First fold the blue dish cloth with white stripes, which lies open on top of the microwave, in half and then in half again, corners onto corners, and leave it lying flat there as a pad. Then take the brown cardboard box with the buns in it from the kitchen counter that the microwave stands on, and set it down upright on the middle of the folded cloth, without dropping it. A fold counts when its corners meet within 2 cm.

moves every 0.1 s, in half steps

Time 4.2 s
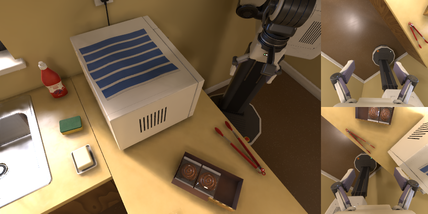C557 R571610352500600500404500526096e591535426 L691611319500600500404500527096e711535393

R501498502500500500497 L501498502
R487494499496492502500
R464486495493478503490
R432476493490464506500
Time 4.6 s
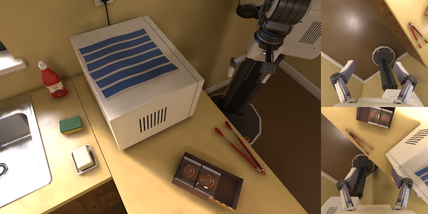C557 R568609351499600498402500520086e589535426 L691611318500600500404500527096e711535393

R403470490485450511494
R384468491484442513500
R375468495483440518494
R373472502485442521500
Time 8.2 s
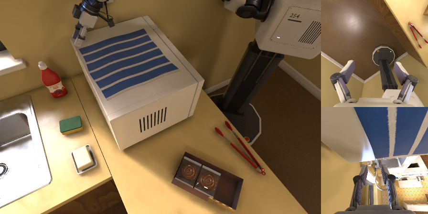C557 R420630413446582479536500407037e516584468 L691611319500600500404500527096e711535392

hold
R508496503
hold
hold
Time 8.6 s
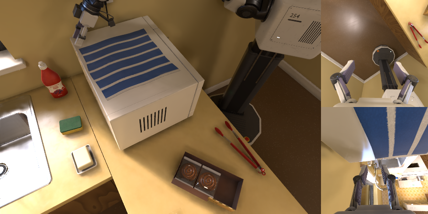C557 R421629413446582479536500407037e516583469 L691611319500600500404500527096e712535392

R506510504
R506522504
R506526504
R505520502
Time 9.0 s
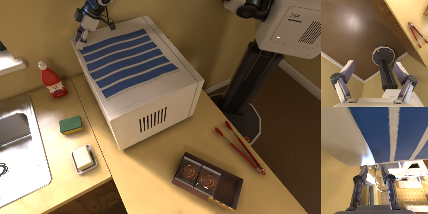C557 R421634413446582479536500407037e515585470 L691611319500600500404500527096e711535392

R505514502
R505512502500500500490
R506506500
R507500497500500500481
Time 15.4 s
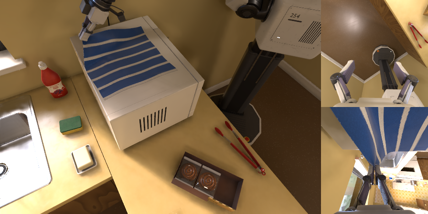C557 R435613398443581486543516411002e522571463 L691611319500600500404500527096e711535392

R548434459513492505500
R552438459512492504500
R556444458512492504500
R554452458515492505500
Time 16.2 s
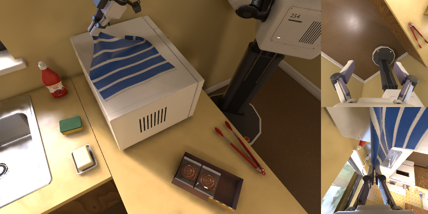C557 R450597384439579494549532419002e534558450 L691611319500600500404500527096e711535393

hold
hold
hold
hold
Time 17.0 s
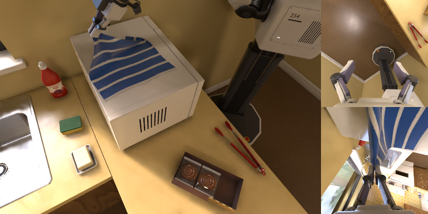C557 R451599382439579494551534421002e534558448 L691611319500600500404500527096e711535393

R518526432516488507500
R520534421519486510500
R520546421519486510500
R518556428516486508500
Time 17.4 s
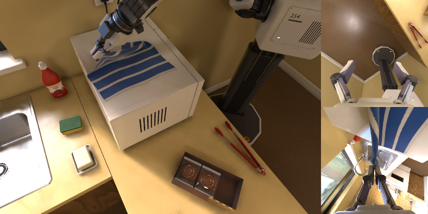C557 R454606367435576498555545430002e538562431 L691611318500600500404500527096e711535393

R516564438514486507500
R515568442513488505500
R515568446511490506500
R515566451509492505500
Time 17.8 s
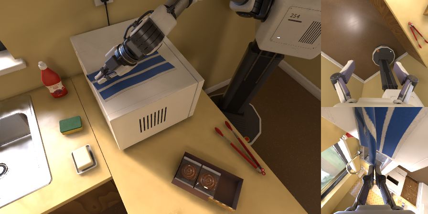C557 R456622353432573501558555441002e541571417 L691611319500600500404500527096e711535393

R512562461506494504500
R510554472
R510546481
R507536486
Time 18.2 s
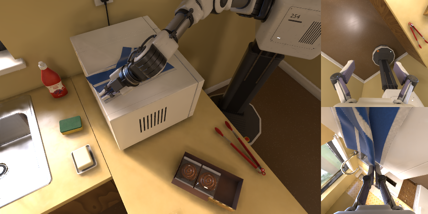C557 R458632347431572501559557443002e542579410 L691611319500600500404500527096e711535393

R506520493
hold
hold
hold
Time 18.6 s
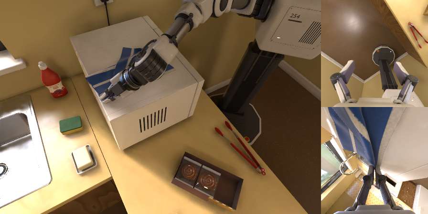C557 R458635346431572501559557443002e542582408 L691611319500600500404500527096e711535393

hold
R504494505500500500512
R504492505500500500520
R508486503
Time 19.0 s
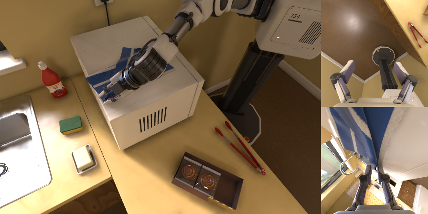C557 R458634346431572501559557443023e542581409 L691611319500600500404500527096e711535393

R512480504500500500512
R518472501
R520464502500500500506
R520454502
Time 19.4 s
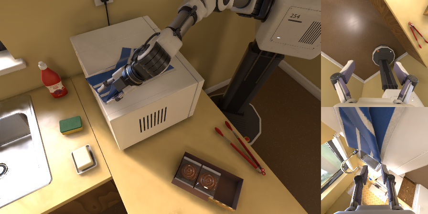C557 R461628346431572500559557443034e544578409 L691611319500600500404500527096e711535393

R516454508498504501500
R506466526490518497500
R495484545480536493500
R487494564473550492500
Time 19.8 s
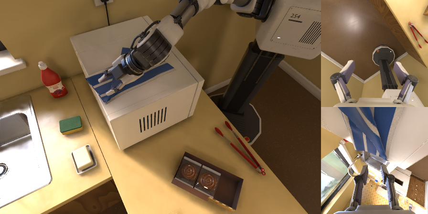C557 R461623351434575505550549428035e544574412 L691611319500600500404500527096e711535393

R486496571471556492500
R489496574471560492500
R493496572471562492500
R495496571472562494500
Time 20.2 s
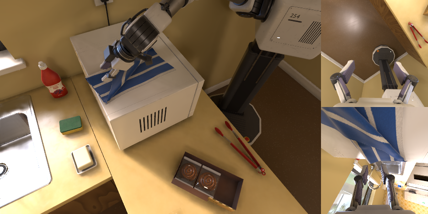C557 R457623366442580515516529406035e539572419 L691611319500600500404500527096e711535393

R498496570474562493500
R500498569476564495500
R500498569476564495500
R504500568479564496500
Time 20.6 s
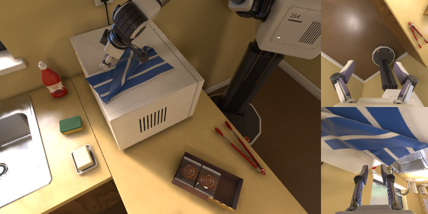C557 R456623379454586523473511404035e535572425 L691611319500600500404500527096e711535393

R506502569481564495500
R509502565483564496500
R512502566484566498500
R513502564486566497500
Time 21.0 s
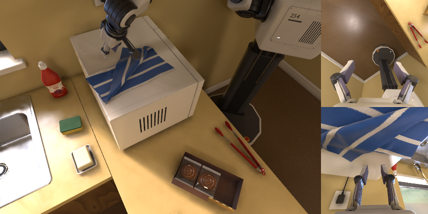C557 R457624391467590529438502422035e531571432 L691611319500600500404500527096e711535393

R515502563488568496500
R516502560490566497500
R518502560490566497500
R520502561495568498500
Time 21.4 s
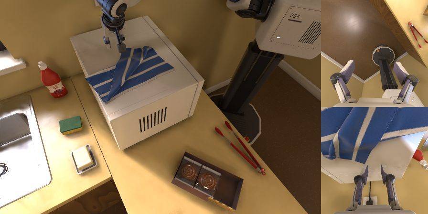C557 R460625404486594532406498465035e527572439 L691611319500600500404500527096e711535393

R522502560497568497500
R522506554498564496500
R521514546498558496500
R517524530501538497500
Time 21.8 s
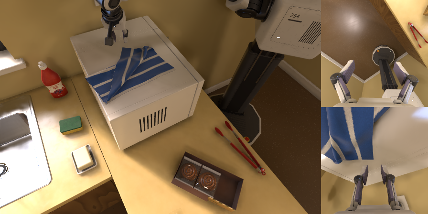C557 R463627414502594533400499508034e524574446 L691611319500600500404500527096e711535393

R511532515
R507522506
R505506502500500500500
hold
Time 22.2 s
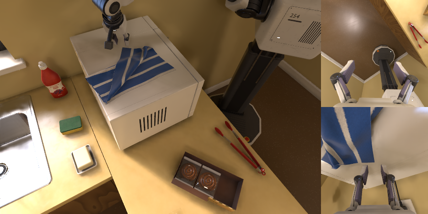C557 R463631415504594534401500511035e523575447 L691611319500600500404500527096e711535393

hold
R503514503
R504530500
R504532500
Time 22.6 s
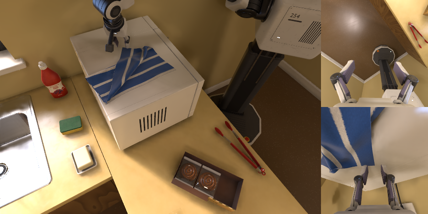C557 R464635415504594534401500511035e522576447 L691611319500600500404500527096e711535393

R504522500500500500493
R507510501
R510508503500500500484
R507508501
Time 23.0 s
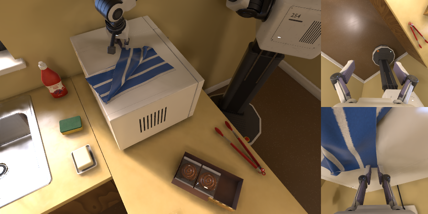C557 R465636414504594534401500511018e522577447 L692611319500600500404500527096e711535392

R505508502501500502491
R507508501
R510508503498500501495
R512508502
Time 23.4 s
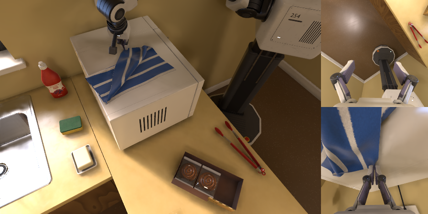C557 R466636414504594534401500511002e522576449 L691611319500600500404500527096e711536392

R510508503500500500500
R508504503
R510500503
R512484497502504504500
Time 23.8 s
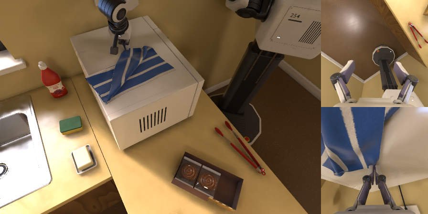C557 R467636414503594534401500511002e522575450 L691611319500600500404500527096e711536392

R517464489505510507500
R525440477506516510500
R534428467508522514500
R540424460509526518500
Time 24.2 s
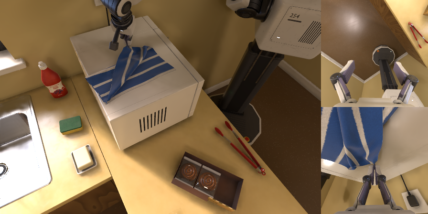C557 R472624408500592538403490523002e526570446 L691611319500600500404500527096e711535393

R542430455511528517500
R543434452512530519500
R546442449513532521500
R555460449514534523500
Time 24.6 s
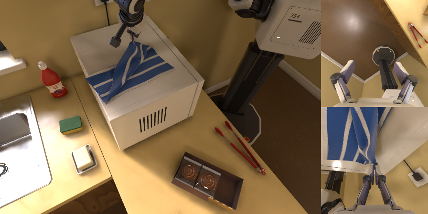C557 R481612398496588547413474542002e535565434 L691611319500600500404500527096e711535393

R567476453514536524500
R577488460514536524500
R578496468513534521500
R562500477509526516500
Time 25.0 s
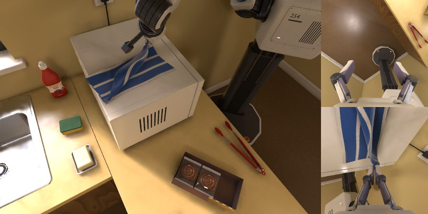C557 R495610389494582556431456558002e543562425 L691611319500600500404500527096e711535393

R543500484506518510500
R524500495502510506500
hold
hold
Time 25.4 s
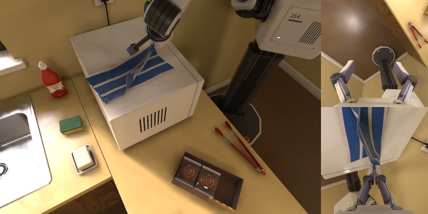C557 R499610387494581558437452561002e546561423 L691611319500600500404500527096e711535393

hold
R505496502
hold
hold
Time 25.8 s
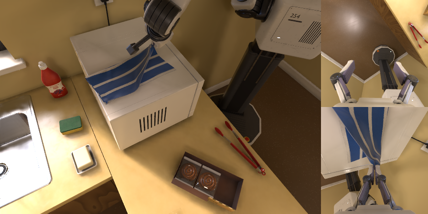C557 R499610387495581558436452561002e546560423 L691611319500600500404500527096e711535393

hold
hold
hold
R522506502503506503500
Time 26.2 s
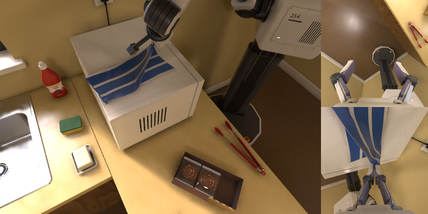C557 R499610388495581558437452561002e546561423 L691611319500600500404500527096e711535393

R541518500505512507500
R555534497506516510500
R559548497506518510500
R557560496506516509500
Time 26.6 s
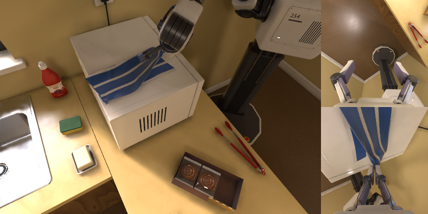C557 R510619387496578563447445565002e549559422 L691611319500600500404500527096e711535393

R550566497503514507500
R539562499502510506500
R529552501
R522544502
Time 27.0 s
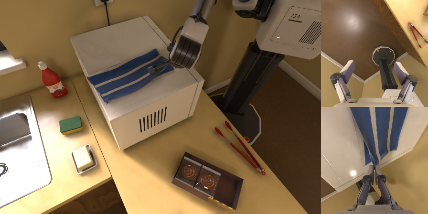C557 R516630386496576564453442566002e550560418 L691611319500600500404500527096e711535393

R518534501
R512518502
hold
hold
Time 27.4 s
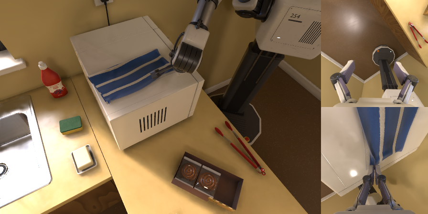C557 R519635386497577564453442567002e550561417 L691611319500600500404500527096e711535393

hold
hold
hold
R501498502
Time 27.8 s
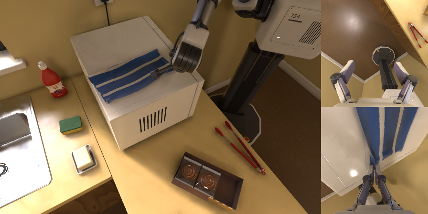C557 R518635386497577564453443567002e550560418 L691611319500600500404500527096e711535393

hold
hold
hold
R506498498
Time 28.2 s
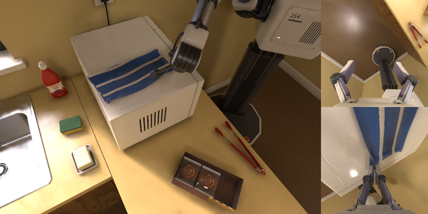C557 R518635386497577564453443567002e550561418 L691611319500600500404500527096e711535393

R508496493500500500512
R509494494
R506492498500500500519
R504488498
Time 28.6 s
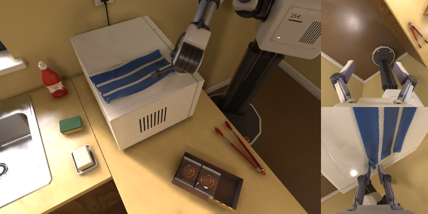C557 R519634385497577564453442567022e551561416 L691611319500600500404500527096e711535393

R503484497498502501506
R503472492
R504464488500500500505
R505456487
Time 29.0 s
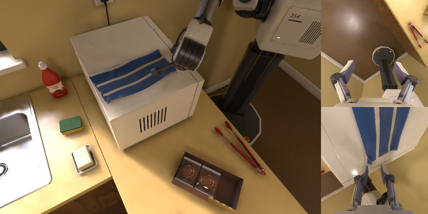C557 R519628382497577564453443567034e553560416 L691611319500600500404500527096e711535393

R504456488498502501500
R498472479487518499500
R490496470475534497500
R482510460466548497500
